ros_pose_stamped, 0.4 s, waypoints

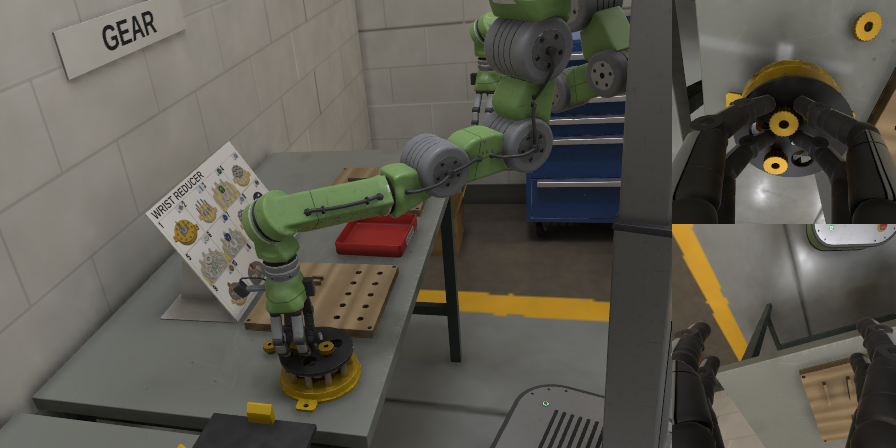R 377 -371 144, 0 0 -100, 0 100 0, 126, tips 18 -74 147, 18 74 147, -18 74 147, -18 -74 147. L 362 623 64, -1 0 -100, 43 -90 0, 15, tips 18 16 146, 18 -16 147, -18 -15 147, -18 16 146. Base. Camera -291 1336 761, 54 -72 -44, -83 -54 -14
right_pose: {position: {x: 0.3769, y: -0.3709, z: 0.1443}, orientation: {x: 0.000, y: -1.000, z: 0.000, w: 0.001}}
right_gripper: {position: 0.1261}
right_thumb: {thumb_x: 0.0184, thumb_y: -0.0738, thumb_z: 0.1467}
right_index: {index_x: 0.0184, index_y: 0.0736, index_z: 0.1467}
right_middle: {middle_x: -0.0184, middle_y: 0.0736, middle_z: 0.1467}
right_ring: {ring_x: -0.0184, ring_y: -0.0736, ring_z: 0.1467}
left_pose: {position: {x: 0.3623, y: 0.6233, z: 0.0642}, orientation: {x: 0.976, y: 0.218, z: -0.003, w: 0.000}}
left_gripper: {position: 0.0152}
left_thumb: {thumb_x: 0.0183, thumb_y: 0.0156, thumb_z: 0.1464}
left_index: {index_x: 0.0184, index_y: -0.0156, index_z: 0.1468}
left_middle: {middle_x: -0.0184, middle_y: -0.0155, middle_z: 0.1467}
left_ring: {ring_x: -0.0184, ring_y: 0.0160, ring_z: 0.1465}
base: {forward: 0.0000, left: 0.0000, turn_left: 0.000}

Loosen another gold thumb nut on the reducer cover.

right_pose: {position: {x: 0.3765, y: -0.3713, z: 0.1443}, orientation: {x: 0.000, y: -1.000, z: 0.000, w: 0.000}}
left_pose: {position: {x: 0.3621, y: 0.6232, z: 0.0645}, orientation: {x: 0.976, y: 0.218, z: -0.002, w: 0.000}}
left_gripper: {position: 0.0075}
left_thumb: {thumb_x: 0.0183, thumb_y: 0.0106, thumb_z: 0.1464}
left_index: {index_x: 0.0184, index_y: -0.0106, index_z: 0.1468}
left_middle: {middle_x: -0.0184, middle_y: -0.0105, middle_z: 0.1467}
left_ring: {ring_x: -0.0184, ring_y: 0.0110, ring_z: 0.1465}
